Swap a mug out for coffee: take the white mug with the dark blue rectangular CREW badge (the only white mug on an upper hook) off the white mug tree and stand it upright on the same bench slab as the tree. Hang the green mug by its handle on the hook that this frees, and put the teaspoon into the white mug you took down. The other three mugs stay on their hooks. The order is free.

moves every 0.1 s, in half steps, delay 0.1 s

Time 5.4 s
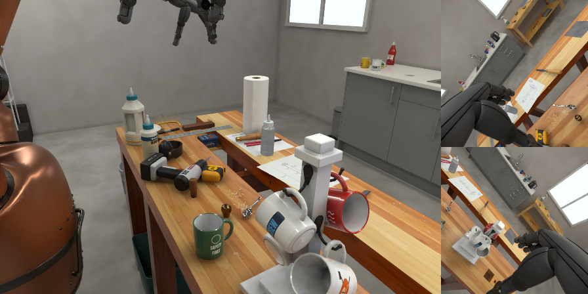C522 R480497352500600500591500542081t513490603i518589604m503589605r489590602e383457346 L478515467500600500409500458081t513510603i518411604m503411605r489410602e379463468

hold
R500502500 L500502500
R500510500e500510500 L500510500e500510500
R500522500e500524500 L500520500e500524500
R500530500e500534500 L498530501e500534500
R500538500e500538500 L498540501e500538500
R498548501e498540501 L500548500e500540500
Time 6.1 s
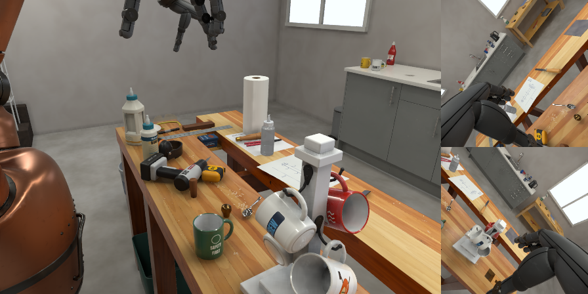C522 R480501352500600500591500542081t513490603i518589604m503589605r489590602e383462346 L478519467500600500409500458081t513510603i518411604m503411605r489410602e379467468

R498548501e498540501 L500548500e502540499
R500542500e500540500 L500544500e500540500
R500540500e500540500 L500538500e500540500
R500540500e500540500 L500538500e500540500
R500540500e500540500 L498540501e500540500
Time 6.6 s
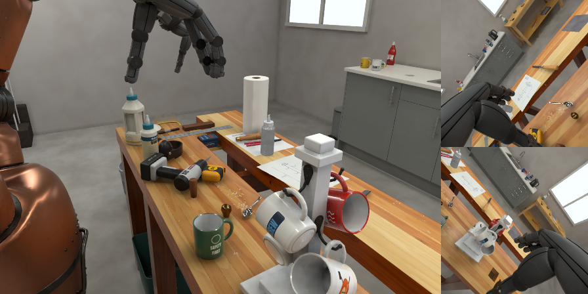C522 R480514352500600500591500542081t513490603i518589604m503589605r489590602e383473346 L479532467500600500409500458081t513510603i518411604m503411605r489410602e379478468

R500538500e500540500 L498538501e500540500
R498538501e500540500 L500538500e500540500
R498536501e500540500 L500538500e500540500
R500540500e500542500 L500540500e500542500
R500540500e500542500 L500540500e500542500
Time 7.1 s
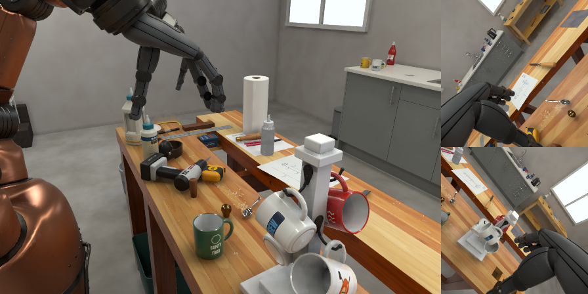C522 R480525353500600500591500542081t513490603i518589604m503589605r489590602e383484346 L478543467500600500409500458081t513510603i518411604m503411605r489410602e379490468

R499542498e500542500 L500540500e500542500
R499542498e500542500 L498542501e500542500
R500540500e500542500 L498540501e500542500
R498540501e500542500 L500540500e500542500
R498540501e500542500 L500540500e500542500
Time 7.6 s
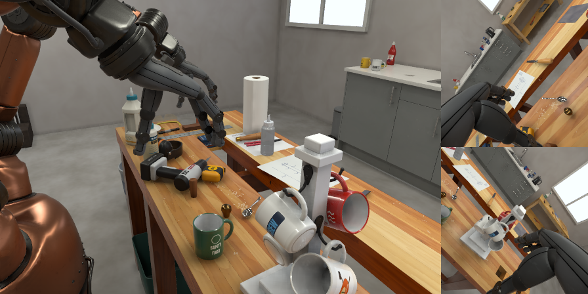C522 R480537352500600500591500542081t513490603i518589604m503589605r489590602e383496346 L478555467500600500409500458081t513510603i518411604m503411605r489410602e379501468

R500540500e500542500 L500542500e500542500
R500538500e500542500 L500538500e500540500
R500534500e500540500 L500534500e500540500
R500524500e500536500 L499524498e498534501
R500512500e500520500 L498512501e498520501
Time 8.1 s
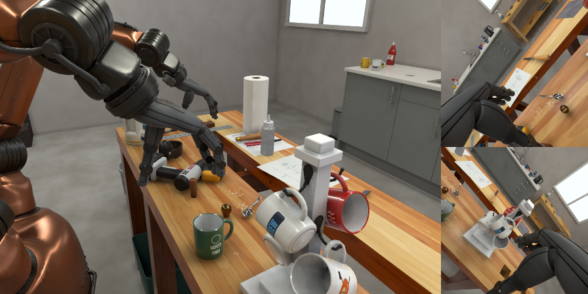C522 R480548352500600500591500542081t513490603i518589604m503589605r489590602e383507346 L479566467500600500409500458081t513510603i518411604m503411605r489410602e379513468

hold
L500500500
hold
hold
hold
R508506516491492497500 L501502523500510500500
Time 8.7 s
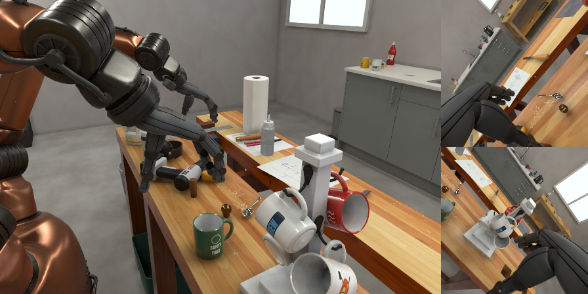C522 R480549352500600500591500542081t513490603i518589604m503589605r489590602e383510346 L479567467500600500409500458081t513510603i518411604m503411605r489410602e379515468

R518512534481486494500 L503504546500522500500
R526514546475482494500 L506508561500530500500
R527516550472478493500 L506512568500532500500
R529516549470476491500 L506518568500534500500
R529516547470478491500 L504526562500534500500
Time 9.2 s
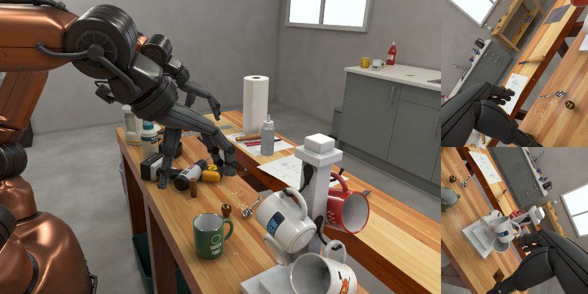C522 R485552361506598483584504554081t513490603i518589604m503589605r489590602e387510347 L480569479500600500403500477081t513510603i518411604m503411605r489410602e378518476

R531518547472478491500 L503536560500534500500
R531518547472478493500 L504544556500534500500
R531518549470478493500 L506548555500536500500
R531516549470478491500 L505550551500534500500
R529516547472478491500 L504542543500528500500
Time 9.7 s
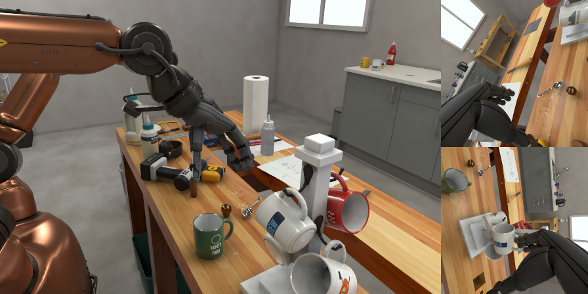C522 R494557373519589458572516568081t513490603i518589604m503589605r489590602e397510348 L481579495500600500401500510081t513510603i518411604m503411605r489410602e382526490

R527518548472476491500 L503530533499522498500
R528518545472478491500 L499516517
R528520545470478491500t500501500r500498500 L499506504500504500500
R527522542470478493500t500507502i500496501m500498500
R523526537472478493500t500504501m500495500r500496500
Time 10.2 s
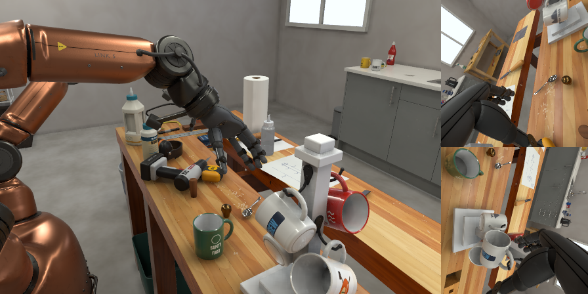C522 R503561386537572441558531575081t513490603i518589604m503589605r489590602e410513351 L482586503500600500404500526081t513510603i518411604m503411605r489410602e384533497

R517534530472476491500t500508501i500494501r500495500
R510542522470476491500t500511500i500489500m500490500r500490500
R504552511470478493500t500511500i500488500m500488500r500488500
R499556504472478493500t500510500i500489500m500488500r500488500
R497550499477482493500t500511500i500489500m500488500r500488500
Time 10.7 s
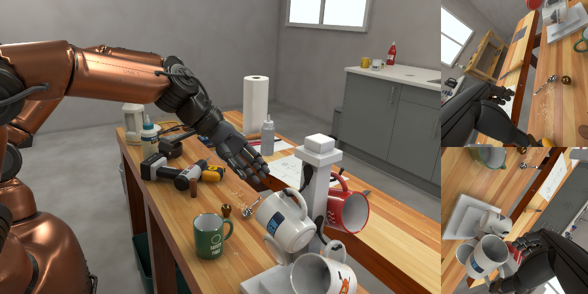C522 R508571393555551434545549575062t513503605i518576606m503579605r490579602e418516354 L482586502500600500404500526081t513510603i518411604m503411605r489410602e384533497

R496538499481486494500t500513500i500489500m500488500r500488500
R497520499491492497500t500511500i500489500m500488500r500488500
Rt500504499i500497499m500499499r500494500
Rt501516496i500490498m500495499r500495500
R498500501500500500500t500504499i500496500m500498500
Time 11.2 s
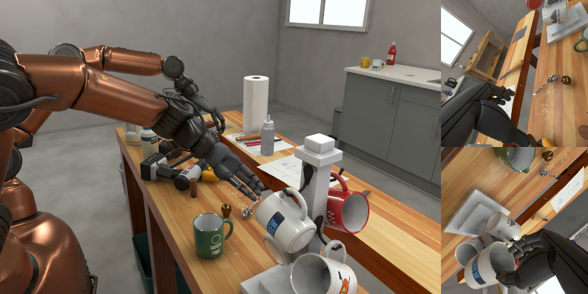C522 R508579392564539434539558572032t513518605i518561605m503563605r490562602e420517355 L482586502500600500404500526081t513510603i518411604m503411605r489410602e384533497

Rt501517496i500489498m500493499
R503500497t500498501i500501500m500500501
R515504476501500502500t499494502i500503501m500499501
R528510457m500500501
R530512452501500502500i500503501
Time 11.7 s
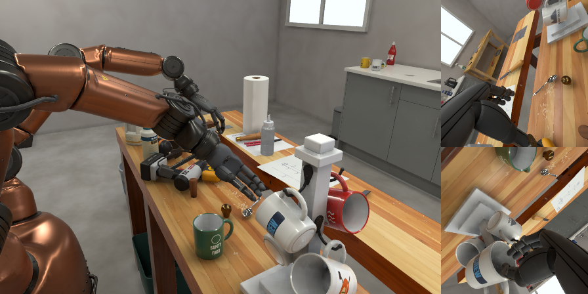C522 R509580390564540434538558572020t513526603i518556604m503560605r490559602e420517355 L482586502500600500404500526081t513510603i518411604m503411605r489410602e384533497

R527512455
R525510462
R521508470
R513506481
hold
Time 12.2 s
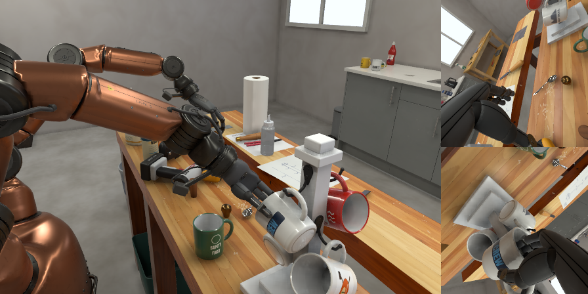C522 R516583379563541434538558572027t512520605i518559605m503559606r490559602e422518352 L482586502500600500404500526081t513510603i518411604m503411605r489410602e384533497

hold
Rt501507500i500494500m500494500r500495500
hold
Ri500494500m500494500r500495500
Rt500506500i500494500m500494500r500494500
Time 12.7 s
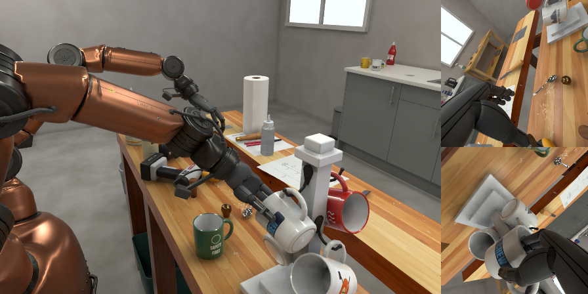C522 R517583378563540434538558572019t513524605i518555606m503555606r490556602e422518352 L482586502500600500404500526081t513510603i518411604m503411605r489410602e384533497

Rt500506500i500494500m500494500r500495500
Rt500506500i500494500m500494500r500494500
Rt500506500i500494500m500494500r500494500
Rt500503500i500494500m500494500r500500499
Rt500508497i500495498m500498499r500497499
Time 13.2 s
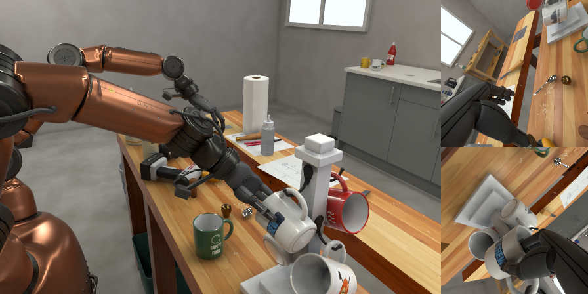C522 R517583378563540434538558572004t513531605i518547606m503547606r489550603e422518352 L482586502500600500404500526081t513510603i518411604m503411605r489410602e384533497

Rt502523489i499488494m500495496r500495498
R500496500500502500500t504534480i498482490m501492494r501495498
R496490501496508501500t503528485i499485492m501494496r501495498
R494482500492514503500t503529484i498482491m501493496r501493497
R494478502490516501500t503531482i499480489m500491495
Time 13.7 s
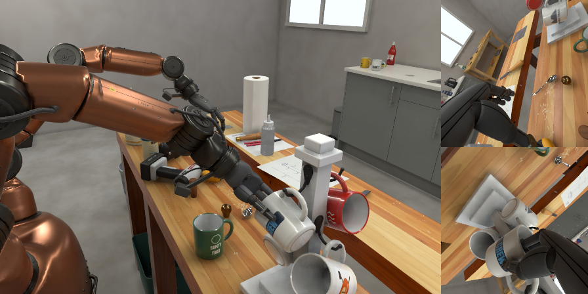C522 R517583378561540432539559570000t514535604i517546605m504545605r490550603e422518352 L482586502500600500404500526081t513510603i518411604m503411605r489410602e384533497

R492478503490516501500t504533479i501477488m500490494
R494484502494510500500
Ri499478488m499490495
hold
hold
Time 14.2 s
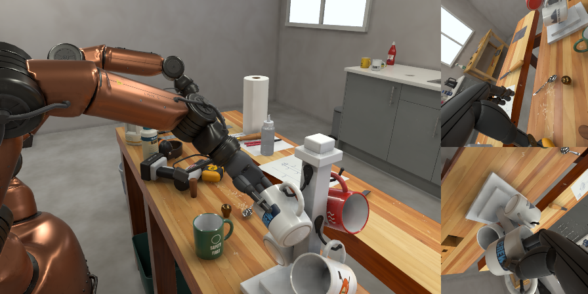C522 R515579378553536423546564562000t514535604i518546605m505544604r490549602e424519355 L482586502500600500404500526081t513510603i518411604m503411605r489410602e384533497

R497496499494496506500
R494492496486492515500
R492488494482490521500
R489486493478488522500
R487484492480490522500
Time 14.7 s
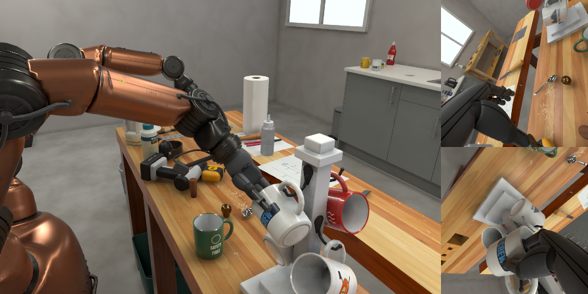C522 R514578377553535423535574558000t514535604i517546605m502544605r490548602e425519355 L482586502500600500404500526081t513510603i518411604m503411605r489410602e384533497

R484480491482492521500
R482476489487496517500
R478472486491500511500t502533480i499477488m502491495
R471470482496500506500
R463468483501502502500
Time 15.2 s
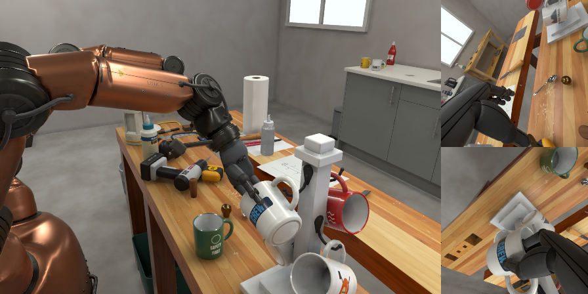C522 R510572374552533421518586548000t514535604i517546605m502544605r490548602e424519356 L482586502500600500404500526081t513510603i518411604m503411605r489410602e384533497

R450474502510508499500
R439484527520516496500
R437492544527520493500
R446498552529522492500
R464506556531524492500
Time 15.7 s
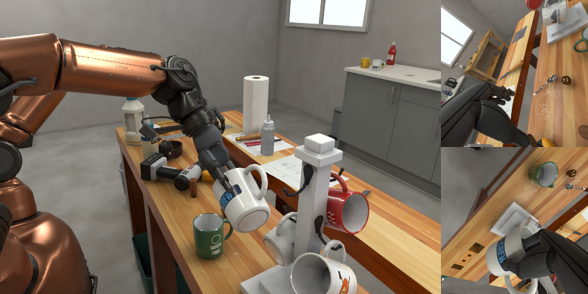C522 R496567378545542421524579556000t514535604i518546606m503544605r490548602e414514353 L482586502500600500404500526081t513510603i518411604m503411605r489410602e384533497

R486516559531522492500
R510524562532522494500
R526528565531522492500
R534532564529522492500t501533480i498477487e553522520
R536532564529522492500
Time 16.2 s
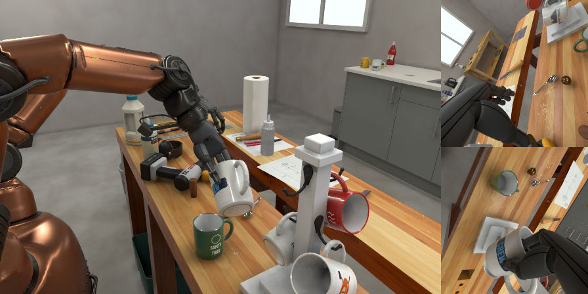C522 R494573395532562428543558569000t514535604i518546606m503544605r490548602e418515357 L482586502500600500404500526081t513510603i518411604m503411605r489410602e384533497

R539534565531522492500
R537534566531520492500
R537532566530520490500
R539532565530522490500
R538534563529522492500
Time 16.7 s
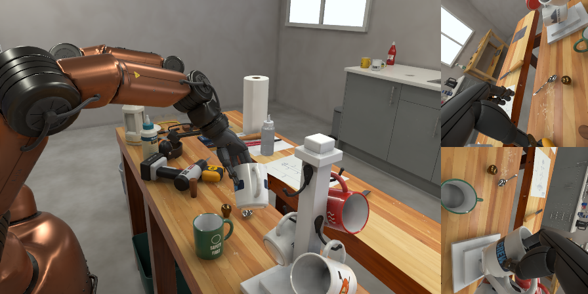C522 R504584414524578442561534571000t514535604i518546605m503544605r490548602e432522364 L482586502500600500404500526081t513510603i518411604m503411605r489410602e384533497

R538534563529522492500
R538534563530522490500
R535536560530520490500
R531542553531520492500
R525548544531522492500t500533480
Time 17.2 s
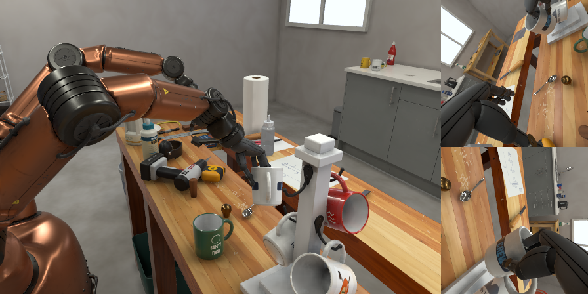C522 R515595432519590462577510562000t514535604i518546605m503544605r490548602e441530374 L482586502500600500404500526081t513510603i518411604m503411605r489410602e384533497

R518558530531522492500
R511566520530522490500e515522512
R504574507528522490500e516520509
R500576500529522492500
R499566496527518493500
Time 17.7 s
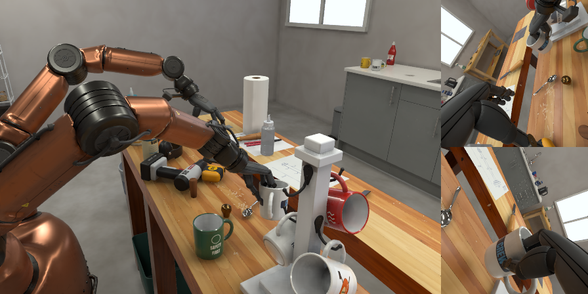C522 R520613440521597484589488544000t514535604i518546605m503544605r490548602e446537380 L482586502500600500404500526081t513510603i518411604m503411605r489410602e384533497

R499552496521514493500
R499526498511508496500
R497506499
hold
hold
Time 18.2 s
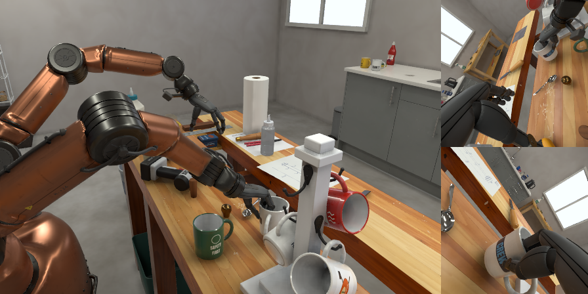C522 R520625440523597497592479532000t514535604i518546605m503544605r490548602e449541380 L482586502500600500404500526081t513510603i518411604m503411605r489410602e384533497

hold
Rt499532481i498476487
hold
R499494498
hold
hold
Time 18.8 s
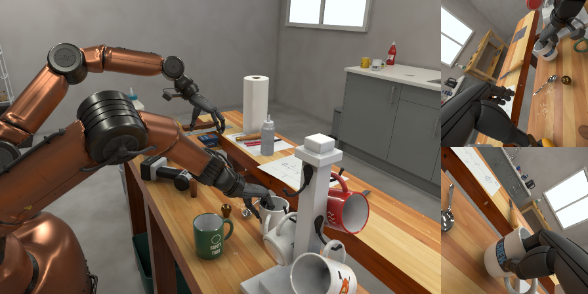C522 R520624440523597497592479532000t513535604i518546605m503544605r490548602e449541380 L482586502500600500404500526081t513510603i518411604m503411605r489410602e384533497

hold
R498510501501500497500
R497522499503500497500
R497528497503500497500
R497524497t499525487i499482491m501494497r500495498
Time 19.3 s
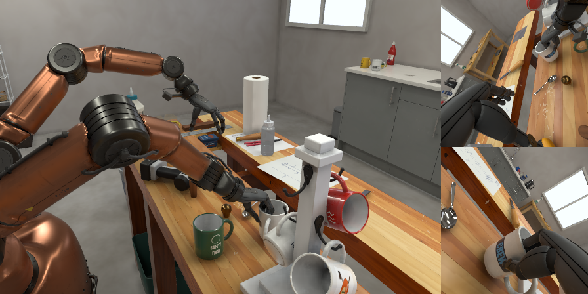C522 R520628440524597498592477532000t513535604i518546605m503544605r490548602e450542380 L482586502500600500404500526081t513510603i518411604m503411605r489410602e384533497

R497514499t499509497i500493498m500498499r500498499
R497504499502500499500t500499500i500501500m500501500r500501500
Rt500497500i501503500m500503500r500504500
Rt500495500i500505500m500505500r500505500
Rt499486500i500514499m500513500r500513500
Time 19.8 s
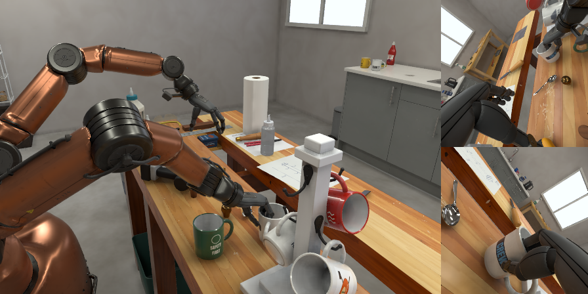C522 R520630439526597500592476532003t514532604i518549606m503546605r489550602e451544380 L482586502500600500404500526081t513510603i518411604m503411605r489410602e384533497

Rt499486500i500514499m500513500r500510500
Rt499491500i500508499m500509500r500505500
Ri500501500
hold
R500494500
R500468500i500499500
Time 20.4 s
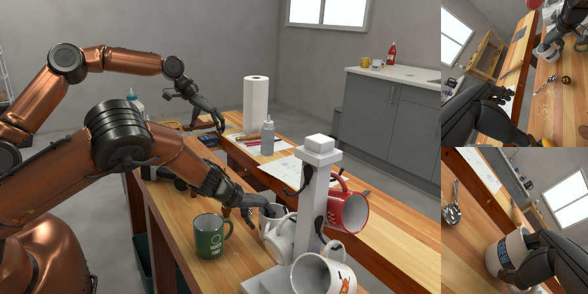C522 R519631439525597500592476532028t512519604i518560605m503559605r489559602e452544380 L482586502500600500404500526081t513510603i518411604m503411605r489410602e384533497

R497438499
R487420494500506500500
R476416485501514502500
R458430474503522503500
R442448467503530503500
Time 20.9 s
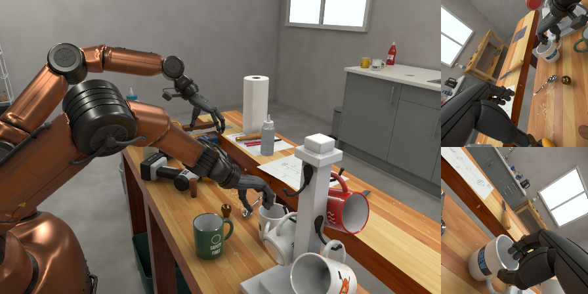C522 R517614438525597499593476527027t512519604i517559605m503559605r489559602e445534377 L482586502500600500404500526081t513510603i518411604m503411605r489410602e384533497

R437456462503534503500
R436458460504534505500
R441466463504536505500
R449482467504536505500
R465514476504536505500
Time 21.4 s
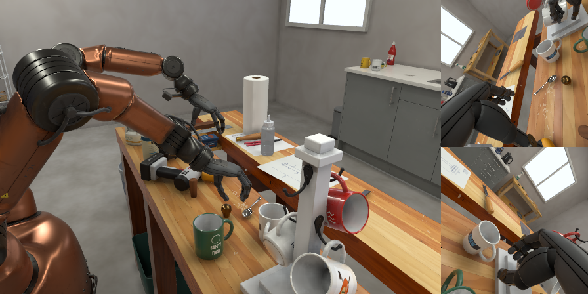C522 R500602428521598496598479496027t512519604i517559605m503559605r489559602e433523372 L482586502500600500404500526081t513510603i518411604m503411605r489410602e384533497

R482544489503532503500
R494556496503528503500
R499548498503522501500
R500528500501512502500
hold
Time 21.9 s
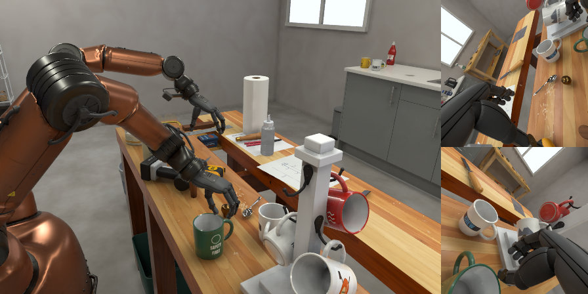C522 R495612425517598494593482468027t512519604i517559605m503559605r489559602e436526378 L482586502500600500404500526081t513510603i518411604m503411605r489410602e384533497

R498500501500500500500
hold
hold
R499524498
R501548497500498500500
